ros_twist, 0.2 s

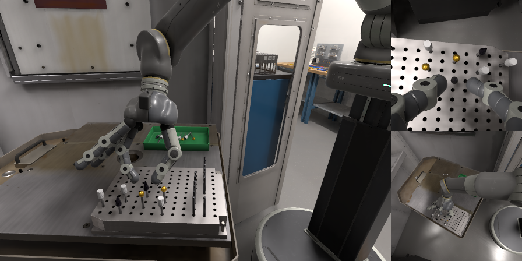R 761 -13 95, 27 43 -86, 90 -42 8, 24, tips 0 -25 176, 30 124 157, 0 23 178, -30 124 157. Base. Camera 806 362 359, -36 -84 -41, -92 40 0

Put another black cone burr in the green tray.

twist: {linear: {x: 0.006, y: 0.022, z: -0.082}, angular: {x: 0.00, y: 0.00, z: 0.00}}
gripper: {position: 0.015}
thumb: {thumb_x: 0.000, thumb_y: 0.013, thumb_z: 0.000}
index: {index_x: 0.000, index_y: 0.000, index_z: 0.000}
middle: {middle_x: 0.000, middle_y: -0.010, middle_z: 0.000}
ring: {ring_x: 0.000, ring_y: 0.000, ring_z: 0.000}
cmd_vel: {linear: {x: 0.000, y: 0.000}, angular: {z: 0.00}}
